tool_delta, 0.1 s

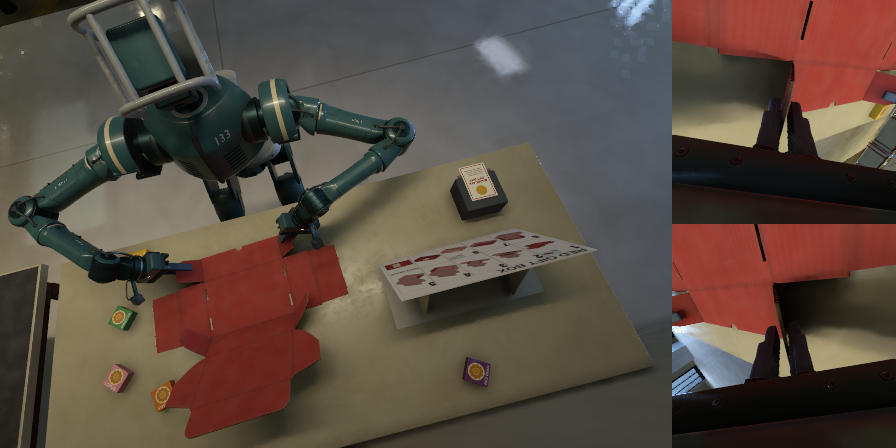R -541 917 234, 56 81 17, -77 59 -23, 11. L -241 915 320, -56 81 -17, -77 -59 -23, 10. Base. Camera 962, -9 93 37, 100 10 0

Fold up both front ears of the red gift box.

R500499499498500500489 L500501499502500500490 B500500500
